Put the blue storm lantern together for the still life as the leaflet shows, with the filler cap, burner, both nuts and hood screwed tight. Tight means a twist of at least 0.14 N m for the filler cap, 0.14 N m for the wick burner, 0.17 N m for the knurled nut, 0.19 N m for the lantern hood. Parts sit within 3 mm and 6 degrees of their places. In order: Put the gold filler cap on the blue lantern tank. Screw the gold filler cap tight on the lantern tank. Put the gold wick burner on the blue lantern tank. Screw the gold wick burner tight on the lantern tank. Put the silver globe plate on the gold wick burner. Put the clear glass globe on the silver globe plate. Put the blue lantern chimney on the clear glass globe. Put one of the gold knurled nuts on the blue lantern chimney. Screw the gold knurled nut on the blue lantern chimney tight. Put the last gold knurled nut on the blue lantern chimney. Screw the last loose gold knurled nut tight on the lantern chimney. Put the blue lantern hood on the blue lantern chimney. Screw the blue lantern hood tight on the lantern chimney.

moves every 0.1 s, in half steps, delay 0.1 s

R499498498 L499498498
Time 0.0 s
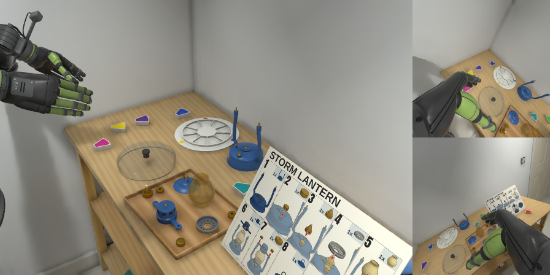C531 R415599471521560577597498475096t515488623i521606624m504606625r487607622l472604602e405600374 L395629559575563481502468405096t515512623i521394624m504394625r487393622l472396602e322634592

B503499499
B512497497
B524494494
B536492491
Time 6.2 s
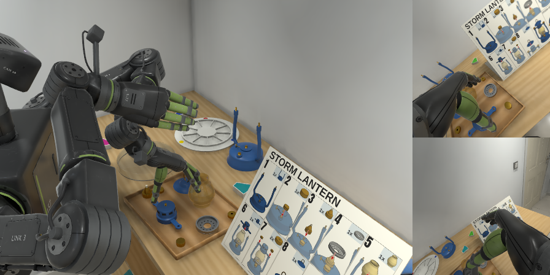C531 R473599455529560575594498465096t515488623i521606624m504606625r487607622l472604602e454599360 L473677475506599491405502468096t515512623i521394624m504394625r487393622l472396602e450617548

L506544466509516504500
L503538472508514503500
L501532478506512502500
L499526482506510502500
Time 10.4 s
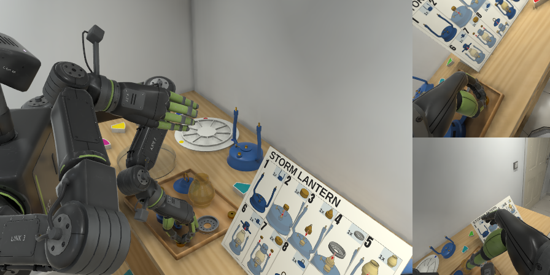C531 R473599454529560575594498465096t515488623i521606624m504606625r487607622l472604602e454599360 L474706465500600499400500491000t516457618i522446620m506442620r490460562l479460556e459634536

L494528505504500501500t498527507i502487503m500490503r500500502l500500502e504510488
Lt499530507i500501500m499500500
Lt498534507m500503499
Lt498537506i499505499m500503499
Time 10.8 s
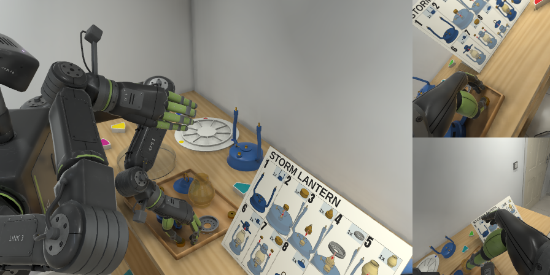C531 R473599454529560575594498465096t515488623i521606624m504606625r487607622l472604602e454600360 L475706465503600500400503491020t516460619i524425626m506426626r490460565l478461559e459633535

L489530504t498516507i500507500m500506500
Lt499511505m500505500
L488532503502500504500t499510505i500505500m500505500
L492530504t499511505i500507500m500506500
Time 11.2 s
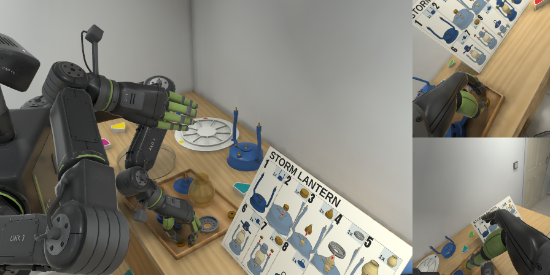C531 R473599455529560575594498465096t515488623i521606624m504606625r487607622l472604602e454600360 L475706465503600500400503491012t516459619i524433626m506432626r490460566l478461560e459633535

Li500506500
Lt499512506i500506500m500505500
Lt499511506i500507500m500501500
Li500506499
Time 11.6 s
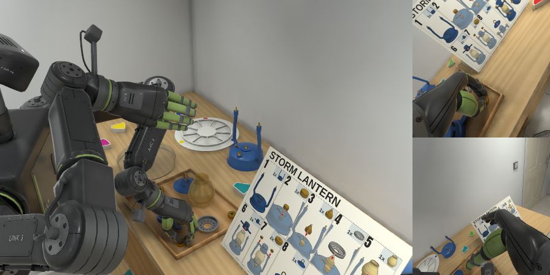C531 R472599455529560575594498465096t515488623i521606624m504606625r487607622l472604602e454600360 L474706465503600500400503491003t516457619i524440626m506437626r490460566l478461560e459633535

Lt499510505i500507499m500500499
Lt499509505i500501499
hold
Lt499509505
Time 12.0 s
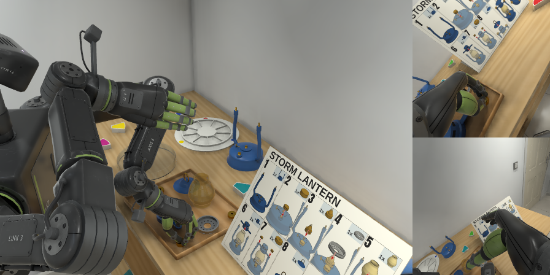C531 R472599454529560575594498465096t515488623i521606624m504606625r487607622l472604602e454600360 L474706465503600500400503491000t516455620i524445625m506436625r490460566l478461560e459633535

Lt499508504
Lt499508504
Lt499508504
hold
Lt500508504
Lt500507504
Lt500508503i499502499m500502499
Lt500505502i499503499m500504499r500499499l501500499
Lr500499498l501500498
Li499503499m500504499r500500497l500500497
L498526509502498507500r500500498
L496516509503498510500r500500498
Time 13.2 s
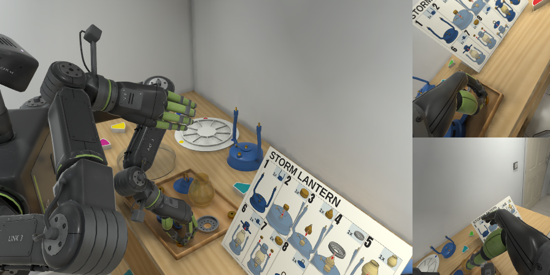C531 R472599454529560575594498465096t515488623i521606624m504606625r487607622l472604602e454600360 L474706465503600500400503491000t516454620i524445625m506437625r490460563l479461557e459633535

L494500508503498510500
L494478508
L502458514502502501500
L512442527498508499500t500499500i500502500l501499499e477452543
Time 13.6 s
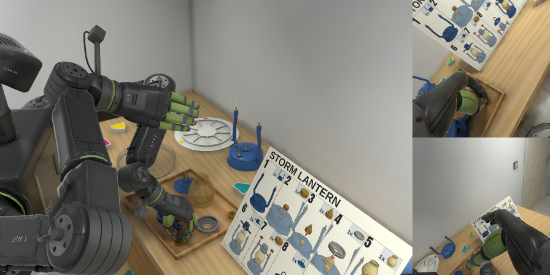C531 R474600454529560575594498465096t515488623i521606624m504606625r487607622l472604602e454600360 L474703466498600501400498490000t515457622i523446624m506440624r490460562l478461556e459632536

L522444550500514500500t500497499i500502499m500502499r500499499
L492514491500496500500t500502502i501502501m500503501r500500504l500501503
L480538467500490500500t500502502l500501504
L490518477t500501502i500503501m500503501
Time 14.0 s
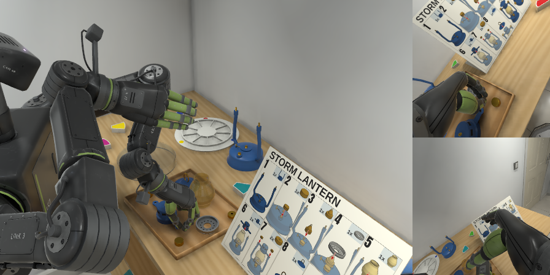C531 R473599455529560575594498465096t515488623i521606624m504606625r487607622l472604602e454599360 L474700468497600500400497492000t515458623i524447625m506442625r490460564l479461558e456627541

Lt500498501m500505500
Lm500505500
L496500499498502499500t500509500i500490499m500494500
L493506492498512499500t500521500i501478501m500485500
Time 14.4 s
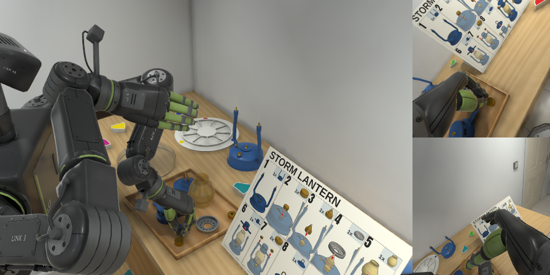C531 R473599455529560575594498465096t515488623i521606624m504606625r487607622l472604602e454599360 L474700467498600501400498492000t515459625i524449626m506447625r490460566l479461560e458629538

L494512488498516496500i501480500m500484500
L496516492500512497500i499487499m500487500
L497514498t500505499i499496499
L497508500
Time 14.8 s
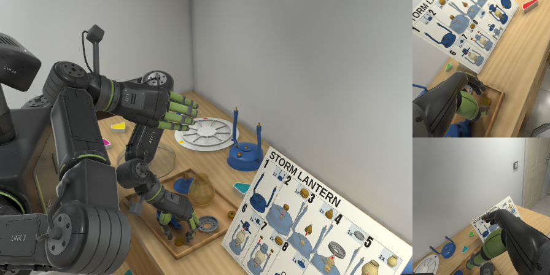C531 R473599455529560575594498465096t515488623i521606624m504606625r487607622l472604602e454599360 L474703466500600500400500501037t515479625i524427625m506428625r490460566l479461560e458631538

hold
hold
L500498500
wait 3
L498502499
L498506499
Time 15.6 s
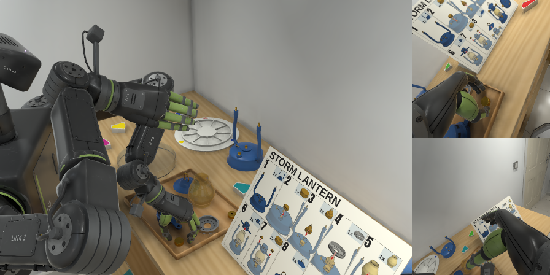C531 R473599455529560575594498465096t515488623i521606624m504606625r487607622l472604602e454599360 L474704466500600500400500500038t515480624i524427625m506427625r490460566l479461560e458631538

L500508500
L500510500
L500508500
L498506499
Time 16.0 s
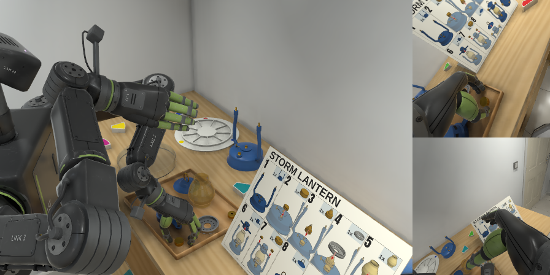C531 R473599455529560575594498465096t515488623i521606624m504606625r487607622l472604602e454599360 L474706465500600500400500500038t515480624i524427625m506427625r490460566l479461560e458633538

L497506500
L497504500
hold
hold
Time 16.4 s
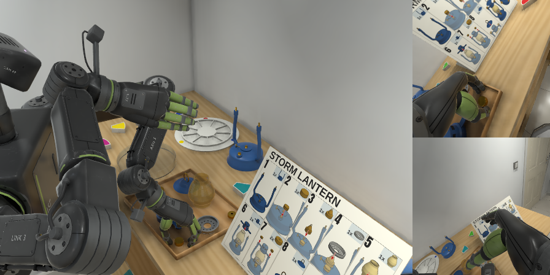C531 R473599455529560575594498465096t515488623i521606624m504606625r487607622l472604602e454599360 L474707465500600500400500500038t515480624i524427625m506427625r490460566l479461560e458634537

Lt500495500i500505500m500505500
hold
Li500505500m500505500
Lt500496500i500505500m500505500
Li500505500m500505500
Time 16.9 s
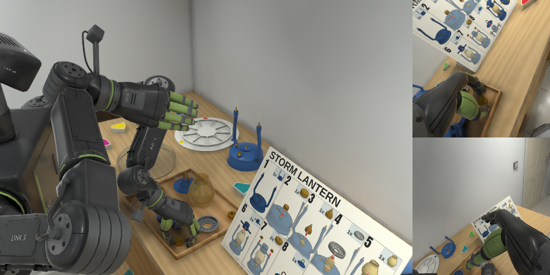C531 R473599455529560575594498465096t515488623i521606624m504606625r487607622l472604602e454599360 L474707465500600500400500500029t515475624i524432625m506432625r490460566l479461560e458634537

Lt500497500i500505500m500505500
Lt500497500i500506500m500505500
Lt500501500i500506500m500501500
Li500506500
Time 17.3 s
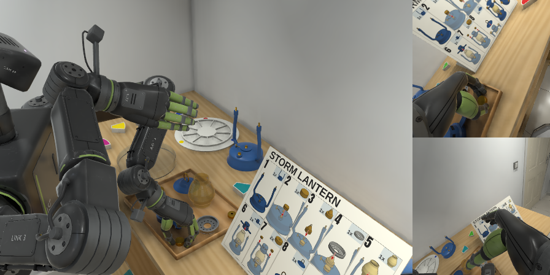C531 R473599455529560575594498465096t515488623i521606624m504606625r487607622l472604602e454599360 L474707465500600500400500500020t515473624i524439626m506437626r490460566l479461560e458634537

Li500506500m500499500
Li500506500
Li500506500
Lt500492498i499503498m500505498l500500499
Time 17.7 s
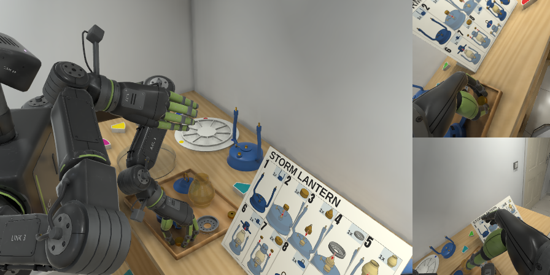C531 R473599455529560575594498465096t515488623i521606624m504606625r487607622l472604602e454599360 L474707465500600500400500500019t515474624i524445626m507436626r490460566l479461560e458634537

Lt501487497i498505497m500507497r500500497l501500497
hold
Lt501490498m499507498r500500497
Lt500488497i499503499m499509497r500500497l501500497
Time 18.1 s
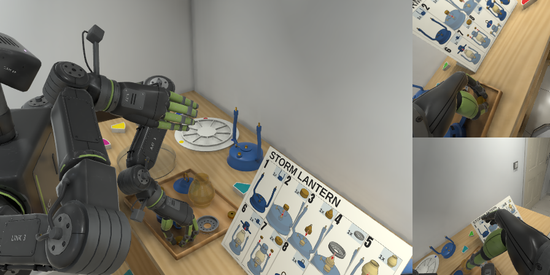C531 R473599455529560575594498465096t515488623i521606624m504606625r487607622l472604602e454599360 L474707465500600500400500500010t516469623i523450624m507438625r490460563l479461557e458634537

Lt500494499i500502500m500504499
Lt500494498i500503499m500503499r500500497
Lt499503503i501499502m500500503r500500505l499500505
Lt499502503
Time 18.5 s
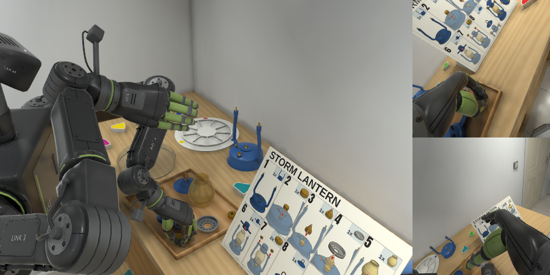C531 R473599455529560575594498465096t515488623i521606624m504606625r487607622l472604602e454599360 L474707465500600500400500500000t516461622i523451624m506445623r491460561l480461555e458634537

Lt500501502m500501502
Lt500496500m500505500
Lt500494500
hold
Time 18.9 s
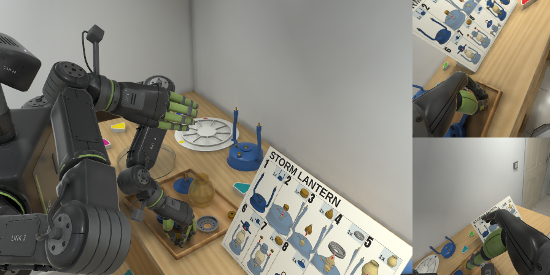C531 R473599455529560575594498465096t515488623i521606624m504606625r487607622l472604602e454599360 L474707465500600500400500500000t515462624i523450626m506447625r491460566l478461560e458634537

Lt501495499i500503499m500502499
Lt501490496i499505498m500505498r500500498l501500498
Lt502485494i498507497m499508496r500500497l501500497
Lt502482492i497509496m499509495
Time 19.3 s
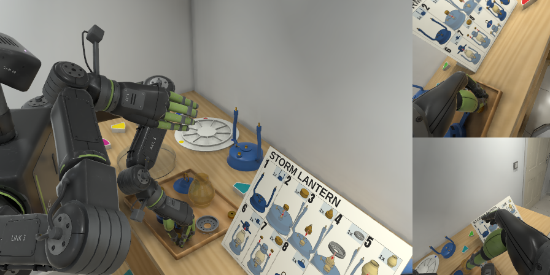C531 R473599455529560575594498465096t515488623i521606624m504606625r487607622l472604602e454599360 L474707465500600500400500500000t515458624i524450626m506450625r491460566l479461559e458634537

Lt502480491i497510495m499510494r500500497l500500497
Lt503480491r499500497
L497492500l501499498
L497476500r500500497l501499498
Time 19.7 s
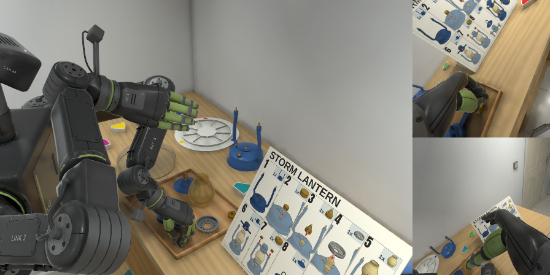C531 R473599455529560575594498465096t515488623i521606624m504606625r487607622l472604602e454599360 L474707465500600500400500500000t515456623i524451625m506451624r490460562l479461556e458634537

L496464505l500499498
L490464513r500499497l500500498
L487468520l500500498
L487474520r500499498l500499498
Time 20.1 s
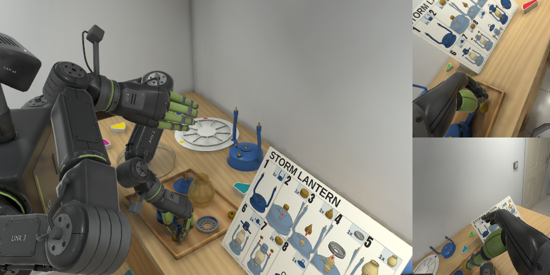C531 R473599454529560575594498465096t515488623i521606624m504606625r487607622l472604602e454599360 L473701467500600500400500500000t515456623i524451625m506451624r490460559l479460553e457630539

L488482516
L493490510r500499499l500499499
Lr499499499
Lr499499499
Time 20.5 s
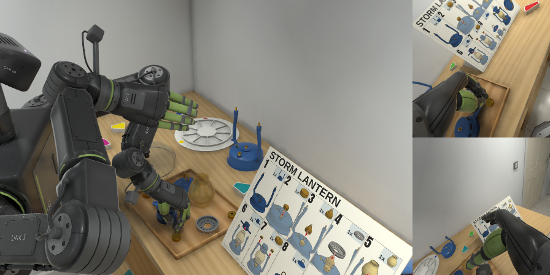C531 R473599455529560575594498465096t515488623i521606624m504606625r487607622l472604602e454599360 L471698470500600500400500500000t515456623i524451625m506451624r490459557l478459551e455628543

Lr499499499
Lt502482492i497509496m499508495r500499500
Lt501495497i500499500m500498499r500501502l500501501
Lt500514501i500484501m501486501r500502506l500501503
Lt499524502i500476501m501475502r500502508l500501505
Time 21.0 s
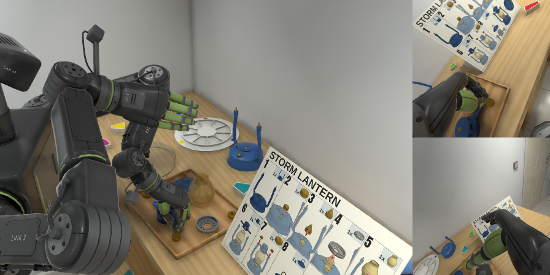C531 R473599455529560575594498465096t515488623i521606624m504606625r487607622l472604602e454599360 L471698470500600500400500500000t516456623i525448625m506449624r490458557l478459552e455628543

Lt499523502i500481500m500480501r500501507l501501504
Lt500514500i499489499m499488500
Lr500500502l500500502
Ll500500502
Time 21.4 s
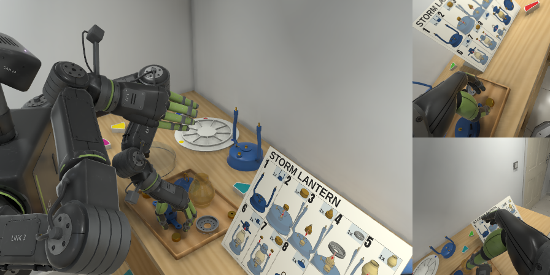C531 R473599455529560575594498465096t515488623i521606624m504606625r487607622l472604602e454599360 L471698470500600500400500500039t515480624i524427625m506426625r490460565l478460557e455628543

Lt500501500r500500501
Ll501500502
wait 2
L497504500500508500500l500501501
L496508502500516500500e492500514
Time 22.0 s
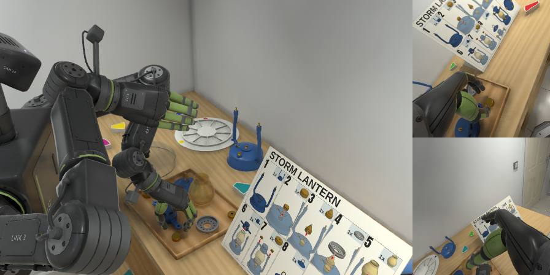C531 R473599455529560575594498465096t515488623i521606624m504606625r487607622l472604602e454599360 L471698470500600500400500501040t515481624i523426625m506426625r490460566l479460559e455628543

L495512504500518500500e491500516
L495514504498514499500e492504514
L496518502498508499500
L499516502
